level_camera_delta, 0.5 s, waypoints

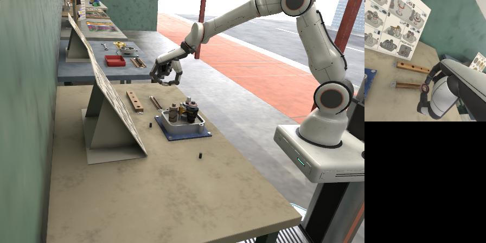R -41 441 1252, -2 100 2, -99 -2 13, 14, tips 24 42 154, 26 91 156, 9 64 89, -14 61 80, -31 59 72. Base. Camera 534, 4 45 89, 100 -9 0

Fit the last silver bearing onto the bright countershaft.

R554470397499472497486t503516493i502485494m500500500r500500500l501499501 B500500500
